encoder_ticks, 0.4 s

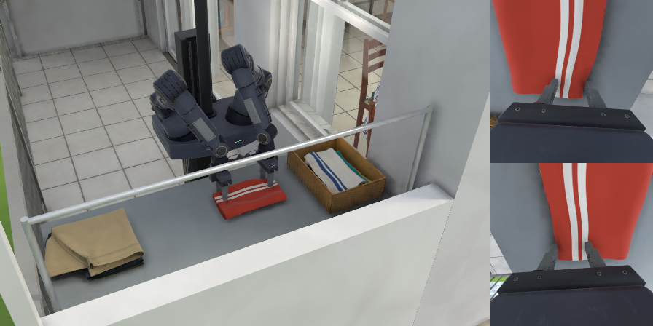R joints -4 51 10 121 106 -29 -8, 372 -104 830, 5 0 -100, 100 1 5, 54. L joints -52 66 -46 120 65 24 -127, 376 96 831, 5 0 -100, -100 -1 -5, 54. Torso joints 568. Base. Camera 1801 -671 2143, -72 34 -60, 43 90 0
2000,2631,2164,3425,3253,1714,1954,54,1452,2793,1528,3412,2785,2320,603,54,568,0,0,2048

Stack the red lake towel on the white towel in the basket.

1997,2647,2153,3419,3234,1725,1970,54,1459,2798,1535,3408,2790,2315,599,54,568,0,0,2048
